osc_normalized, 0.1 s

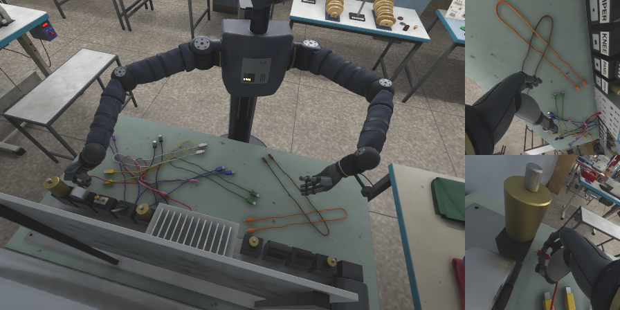R 512 -720 25, 25 -9 -97, -34 -94 0, 2, tips 18 34 106, 19 56 108, 6 46 62, -10 43 56, -22 42 50. L 606 138 153, -5 -94 -34, -2 -34 94, 96, tips 15 12 123, 21 -106 124, 4 -106 125, -13 -107 122, -28 -104 102. Base. Camera 954 -179 862, -57 8 -82, 6 100 5

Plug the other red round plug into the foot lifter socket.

[0.000, 0.000, 0.000, 0.000, 0.000, 0.000, 0.99, 0.000, 0.000, 0.000, 0.000, 0.000, 0.000, 0.000, 0.000, 0.000, 0.000, 0.000, 0.000, 0.000, 0.000, 0.000, 0.000, 0.000, 0.000, 0.000, 0.000, 0.000, -1.00, 0.000, 0.000, 0.000, 0.000, 0.000, 0.000, 0.000, 0.000, 0.000, 0.000, 0.000, 0.000, 0.000, 0.000, 0.000, 0.000, 0.000, 0.000]
